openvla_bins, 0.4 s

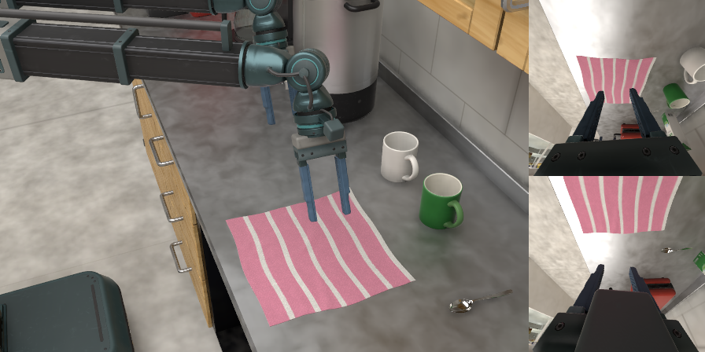R 109 58 998, 17 95 26, 97 -20 12, 47. L 40 -126 1232, 17 95 26, 90 -26 34, 47. Camera 890, -4 -78 -62

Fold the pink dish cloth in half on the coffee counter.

147 128 125 119 112 123 150 137 144 104 127 148 130 150
